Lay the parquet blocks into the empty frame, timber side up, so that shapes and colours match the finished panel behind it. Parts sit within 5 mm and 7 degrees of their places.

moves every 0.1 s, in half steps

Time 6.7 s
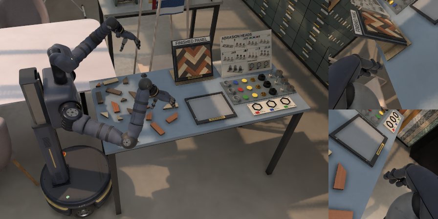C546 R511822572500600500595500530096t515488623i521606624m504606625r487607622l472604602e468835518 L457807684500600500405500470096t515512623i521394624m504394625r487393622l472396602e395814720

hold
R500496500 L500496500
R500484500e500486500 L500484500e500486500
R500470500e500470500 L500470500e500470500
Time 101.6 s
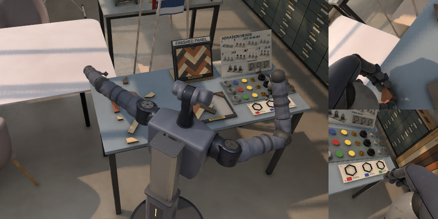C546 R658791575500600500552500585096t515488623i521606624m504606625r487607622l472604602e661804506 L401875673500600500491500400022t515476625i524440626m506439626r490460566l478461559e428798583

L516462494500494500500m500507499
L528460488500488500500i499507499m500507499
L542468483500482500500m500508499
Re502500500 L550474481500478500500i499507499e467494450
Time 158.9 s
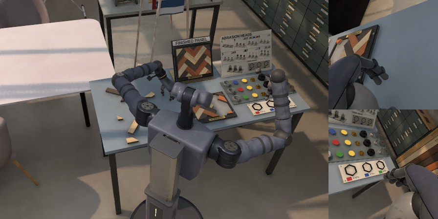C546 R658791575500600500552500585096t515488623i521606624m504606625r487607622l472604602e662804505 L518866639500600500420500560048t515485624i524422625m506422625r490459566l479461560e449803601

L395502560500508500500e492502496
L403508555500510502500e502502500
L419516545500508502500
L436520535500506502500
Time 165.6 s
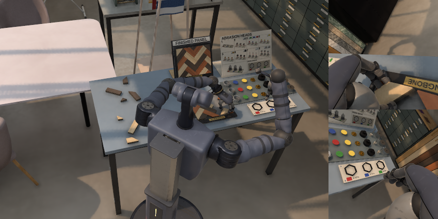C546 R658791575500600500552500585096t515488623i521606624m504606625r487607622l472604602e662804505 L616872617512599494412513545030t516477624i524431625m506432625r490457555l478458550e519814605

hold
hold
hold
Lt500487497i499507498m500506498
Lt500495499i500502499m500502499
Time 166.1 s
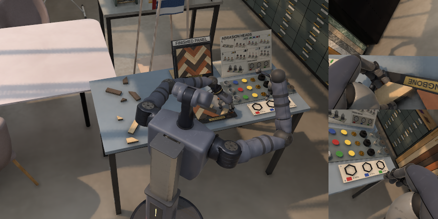C546 R658791575500600500552500585096t515488623i521606624m504606625r487607622l472604602e662804505 L616872617512599494412514546030t516477624i524431625m506432625r490457555l478458550e519815605

Lt500501500i500499500m500499500
Lt500502500i500498500m500498500
Lt500503500i500497500m500497500
Lt500504500i500496500m500496500
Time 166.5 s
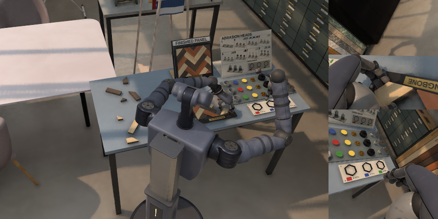C546 R658791575500600500552500585096t515488623i521606624m504606625r487607622l472604602e662804505 L616872617512599494412514546035t516479624i524429625m506429625r490457555l478458550e519815605

Lt500506500i500493500m500493500r500502504l500502504
Lt499504500l500501503
Lr500502507l501502506
Ll500501502
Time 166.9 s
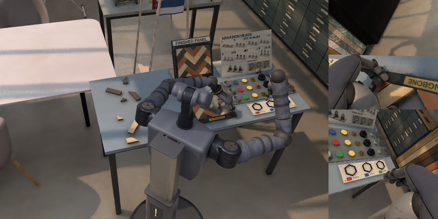C546 R658791575500600500552500585096t515488623i521606624m504606625r487607622l472604602e662804505 L616872617512599494412514546047t515484624i524422625m506423625r490459560l478460554e519815605

L500498500r500500502l501502503
L500490498504500508500r500500502l501501503
L500480498508500514500r500500502
L494470494510508516500e516458504
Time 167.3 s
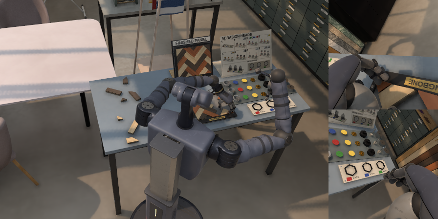C546 R658791575500600500552500585096t515488623i521606624m504606625r487607622l472604602e662804505 L616870617508600496412508546047t515485624i524422625m506422625r490459564l479461558e520812605

L482470490508520516500r500500502l500500501e512460502
L460478483504536510500
L434492477502548504500r500501501
L406500469500556500500
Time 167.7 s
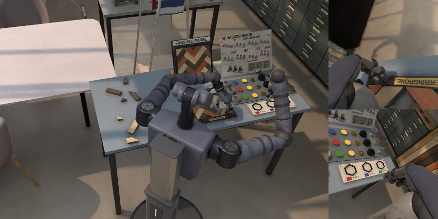C546 R658791575500600500552500585096t515488623i521606624m504606625r487607622l472604602e662804505 L608866613500600500425500566047t515485624i524422625m506422625r490459566l479461559e518807606

L385500462498558500500e422500523
L375500456498558500500
L373500454500556500500
L373502454500558502500
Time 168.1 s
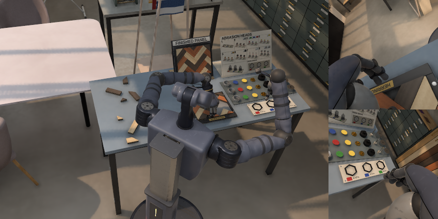C546 R658791575500600500552500586096t515488623i521606624m504606625r487607622l472604602e662804505 L583866605501600501458500591047t515485624i524422625m506422625r490460566l479461559e500808611

L373500456498558502500e420496505
L373500456498558502500e420492501
L371500456498558502500e420492497
L371500454498558502500e422494493
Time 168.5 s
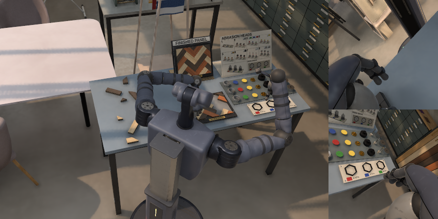C546 R658791575500600500552500586096t515488623i521606624m504606625r487607622l472604602e662804505 L556866595501600501499499600047t515485624i524422625m506422625r490460566l479461559e483806611

L373500454498556502500e426488491
L373500456498556502500
L373500456498558502500
L379504458500558502500
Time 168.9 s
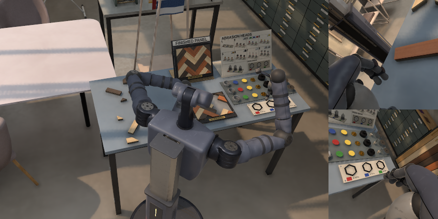C546 R658791575500600500552500585096t515488623i521606624m504606625r487607622l472604602e662804505 L530866586501600500539499592047t515485624i524422625m506422625r490460566l479461559e466804608

L387508460500556502500
L405514465498552502500
L428520473498546502500
L454522483500534502500
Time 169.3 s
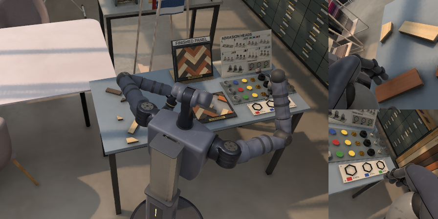C546 R658791575500600500552500586096t515488623i521606624m504606625r487607622l472604602e662804505 L510869578501600500571500571047t515485624i524422625m506422625r490460566l479461559e455805603

L474518490500522502500e492498498
L488510496
hold
hold
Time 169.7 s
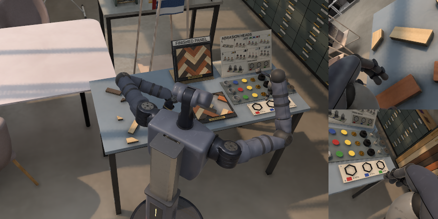C546 R658791575500600500552500585096t515488623i521606624m504606625r487607622l472604602e662804505 L506871577500600500577500564047t515485624i524422625m506422625r490460566l479461559e454805603

L500500498
L500502498
L500514500
L500524500
L500524500
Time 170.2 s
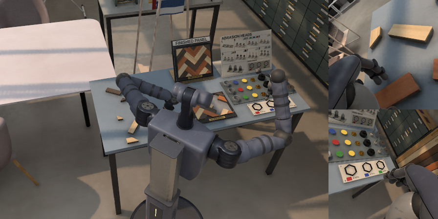C546 R658791575500600500552500585096t515488623i521606624m504606625r487607622l472604602e662804505 L506875577500600500577500564047t515485624i524422625m506422625r490460566l479461559e455806603

L500518500
hold
L500502500
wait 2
Lt500495500i500505500m500505500
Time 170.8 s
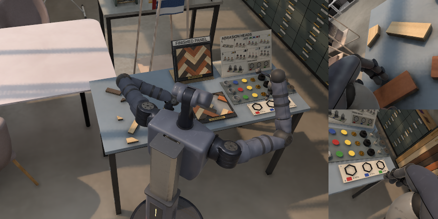C546 R658791575500600500552500585096t515488623i521606624m504606625r487607622l472604602e662804505 L506876577500600500577500564047t515485624i524422625m506422625r490460566l479461559e455807603

hold
Lt500495500i500505500
Lt500496500i500505500m500505500
Lt500496500i500505500m500505500
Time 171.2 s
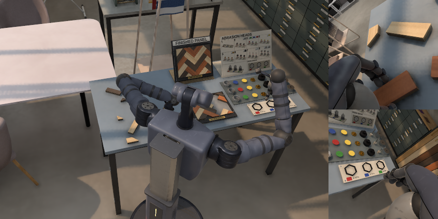C546 R658791575500600500552500585096t515488623i521606624m504606625r487607622l472604602e662804505 L506876577500600500577500564037t515479624i524428625m506428625r490460566l479461559e455807603

Lt500496500i500505500
Lt499500500i500505500m501500500
Lt500494499i500502499m500502499
Lt501487497i499504499m500505498r500500497l500499498
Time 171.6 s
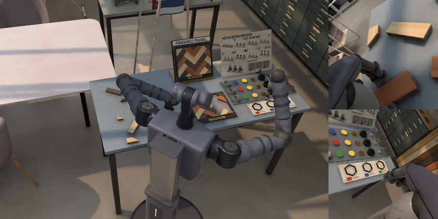C546 R658791575500600500552500585096t515488623i521606624m504606625r487607622l472604602e662804505 L506876577500600500577500564033t515479625i524431626m507430625r490460566l479461559e455807603

Lt502481495i499506498m499508497l501500497
L500496500i499508498r500500497l501499497
L500486500i499509498m500509498r500500497l501499497
L504474502500496500500t501484496r500500497
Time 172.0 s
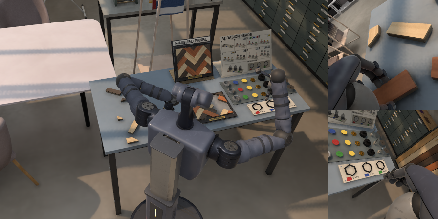C546 R658791575500600500552500585096t515488623i521606624m504606625r487607622l472604602e662804505 L506875577500600500577500564031t515476624i524431625m506431625r490460562l479460556e455807603

L512464504500486500500r500500497l500500498
L528460512500472500500r500500497l500500498
L550462521500458500500
L574472533500448500500
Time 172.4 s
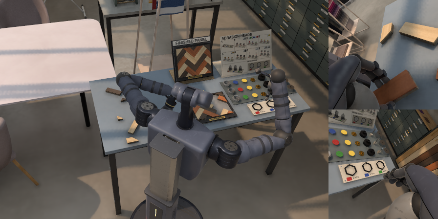C546 R658791575500600500552500585096t515488623i521606624m504606625r487607622l472604602e662804505 L512867580500600500564500577030t515476624i524431625m507431625r490460559l479460553e456804604

L599484543500444500500m499509497r500499498l500499498
L613492546500442500500e562502523
L617498548500442498500e566500521
L619500550502444498500r499499499l500499499e570500519
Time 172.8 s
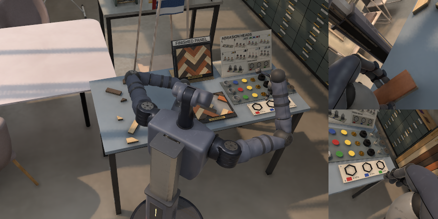C546 R658791575500600500552500585096t515488623i521606624m504606625r487607622l472604602e662804505 L534865589499600499526501596030t515476624i524431625m506431625r491459557l479459551e469804609

L617502550502444498500
L617500550500444498500
L617500550500442498500r500498499
L619500548502442500500e574502505
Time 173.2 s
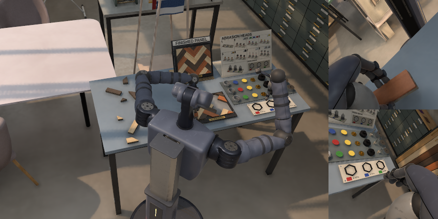C546 R658791575500600500552500585096t515488623i521606624m504606625r487607622l472604602e662804505 L559865600500600499485501599030t515476624i524431625m506431625r490458556l478458551e484806611

L619502548502444500500e576500501
L619500550502444498500e574502497
L617502550502444498500e576504493
L615502548504442498500e576502491
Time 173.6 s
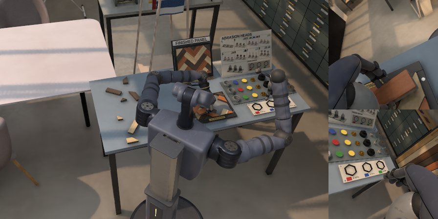C546 R658791575500600500552500585096t515488623i521606624m504606625r487607622l472604602e662804505 L584865611499600499446501584030t515476624i524431625m506431625r490457556l478458551e501807611

L609502546504442498500e570502487
L595506541502446498500e566500487
L576512533502452498500
L554518523502460500500
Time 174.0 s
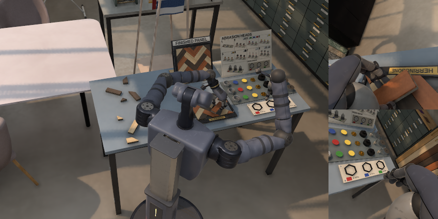C546 R658791575500600500552500585096t515488623i521606624m504606625r487607622l472604602e662804505 L605866619500600499418501557030t515476624i524431625m506431625r490457556l478458551e515807608

L532520516502472500500
L516516508502486498500
L506508504502494498500
hold
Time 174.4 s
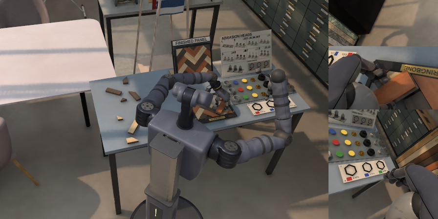C546 R658791575500600500552500585096t515488623i521606624m504606625r487607622l472604602e662804505 L610869622500600499411501546030t515476624i524431625m506431625r490457556l478458551e518808607

L498500500502500500500
hold
hold
L500500500500498500500
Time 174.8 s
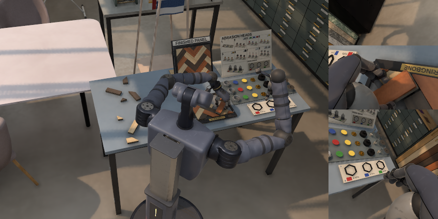C546 R658791575500600500552500585096t515488623i521606624m504606625r487607622l472604602e662804505 L609869622500600500411500546030t515476624i524431625m506431625r490457556l478458551e517808607

L498500502500494500500
L498502502
L498506502500498500500
L500510500
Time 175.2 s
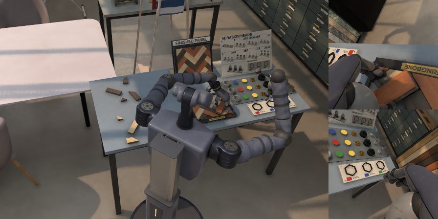C546 R658791575500600500552500585096t515488623i521606624m504606625r487607622l472604602e662804505 L609870622500600500410500543030t515476624i524431625m506431625r490457556l478458551e517808607

L500508500t500484496i499509498
L500508500498502494500
L498508500494504488500
L494508502492504484500
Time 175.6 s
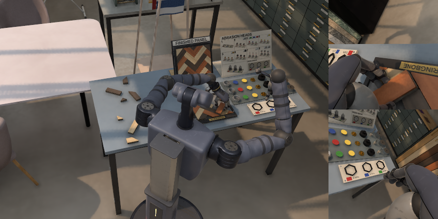C546 R658791575500600500552500585096t515488623i521606624m504606625r487607622l472604602e662804505 L609872622504600498410505544030t515476624i524431625m506431625r490457556l478458551e516811607

L494504502492502482500
L496502502494500488500
hold
hold
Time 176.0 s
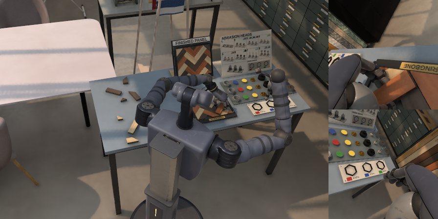C546 R658791575500600500552500585096t515488623i521606624m504606625r487607622l472604602e662804505 L609872622513599494411514544030t515476624i524431625m506431625r490457556l478458551e512815607

hold
L500500498
Lt500488498i499507499m500507498
Lt500496499i500502499m500502499
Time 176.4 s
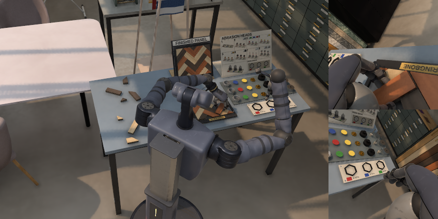C546 R658791575500600500552500585096t515488623i521606624m504606625r487607622l472604602e662804505 L609872622512599494411514544031t514477624i523431625m506431625r490457556l478458551e512815607

Lt500501500i500499500m500499500
Lt500502500i500497500m500498500
Lt500503500i500496500m500496500
Lt500503500i500496500m500495500
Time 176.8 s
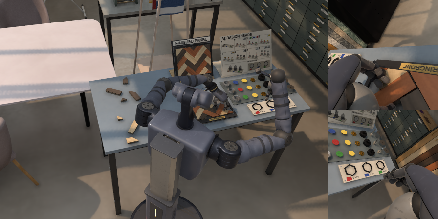C546 R658791575500600500552500585096t515488623i521606624m504606625r487607622l472604602e662804505 L609872622512599494411514544037t514480624i524428625m506428625r490457556l478458551e512815607

Lt500505500i500494500m500493500r500502504l500501504
Li500495500l500501503
Lt501503500r500502507l501502506
Ll500501503
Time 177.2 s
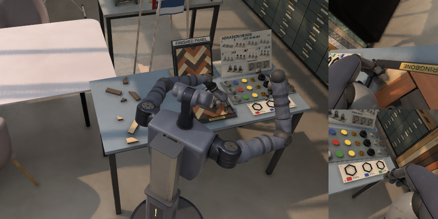C546 R658791575500600500552500585096t515488623i521606624m504606625r487607622l472604602e662804505 L609872622512599494411514544047t515484624i524422625m506422625r490459561l478460555e512815607

L500498500r500500504
L500490500504500508500r500500502l500500502
L502480498508500514500r500500502
L504466496510500516500r500500502
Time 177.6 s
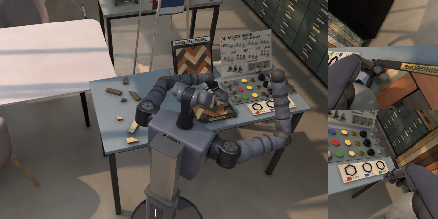C546 R658791575500600500552500585096t515488623i521606624m504606625r487607622l472604602e662804505 L609870622506600497411507545047t515484624i524422625m506422625r490459565l478460558e514812607

L504458498508500516500l501500502e520452502
L500444500504500510500e510452504
L500430500e502456506
L498406500e492452506
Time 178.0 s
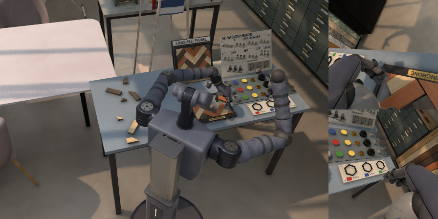C546 R658791575500600500552500585096t515488623i521606624m504606625r487607622l472604602e662804505 L609857622500600500411500545047t515484624i524422625m506422625r490459566l479460559e516802608

L500384500e494442504
L500390500e498442500
L500414498
L500446500
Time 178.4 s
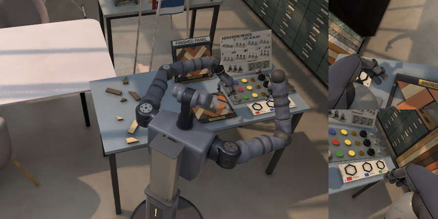C546 R658791575500600500552500585096t515488623i521606624m504606625r487607622l472604602e662804506 L609836622500600500411500545047t515484624i524422625m506422625r490459566l479460559e515791608

L500468502
L500488500
L500494500
hold
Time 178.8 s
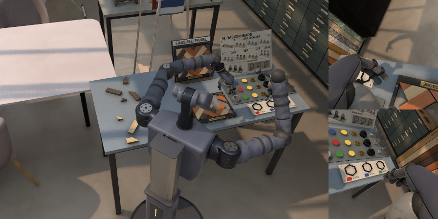C546 R658791575500600500552500585096t515488623i521606624m504606625r487607622l472604602e662804506 L609833622500600500411500545047t515484624i524422625m506422625r490459566l479460559e515789608

hold
B500500499
B500500493
B500500481
L502500498 B500500467
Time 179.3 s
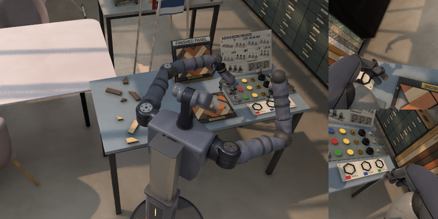C546 R660791572500600500554500584096t515488623i521606624m504606625r487607622l472604602e662804503 L612833621500600500412501547047t515484624i524422625m506422625r490459566l479460559e518789608

R504500494 B500500454
B500500443
L502500496 B500500434
R500500498 B500500428
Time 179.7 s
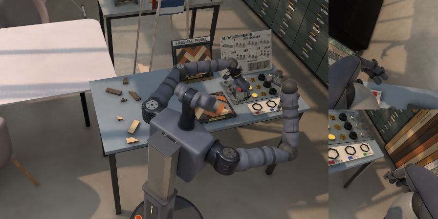C546 R672791550500600500567500575096t515488623i521606624m504606625r487607622l472604602e663804481 L633833605500600500420500560047t515484624i524422625m506422625r490459566l479460559e538789609

L500500498 B500500424
R500498498 B500500423
L500498498 B500500425
B500500430
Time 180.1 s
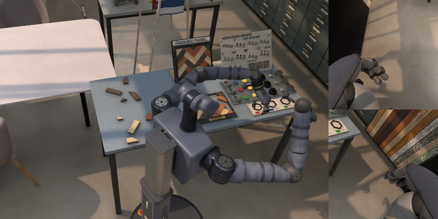C546 R683791516500600500582500558096t515488623i521606624m504606625r487607622l472604602e659804451 L657833579500600500436500577047t515484624i524422625m506422625r490459566l479460559e565789603

B500500437
B500500446
B500500457
R498500504 L498500504 B500500470
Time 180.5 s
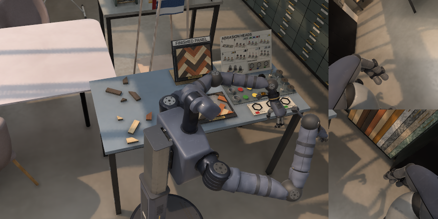C546 R686791490500600500590500544096t515488623i521606624m504606625r487607622l472604602e652804430 L671833556500600500449500586047t515484624i524422625m506422625r490459566l479460559e584789596

B500500484
R498500506 L498500506 B503500495
B513500500
B527500501
